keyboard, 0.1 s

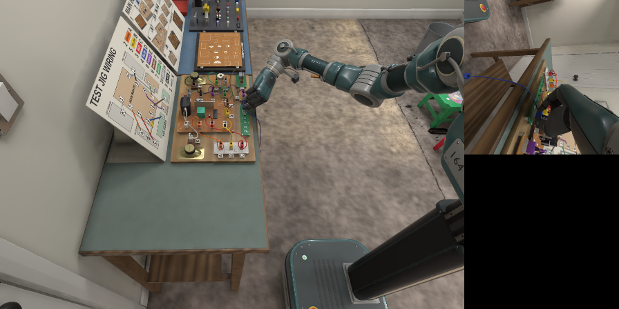R 63 728 733, -73 69 -4, -2 -7 -100, 2, tips 13 35 124, 16 60 126, 7 45 63, -11 43 56, -22 42 51. Base. Camera 1550, 1 82 57, 100 -1 0

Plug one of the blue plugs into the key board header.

> x2
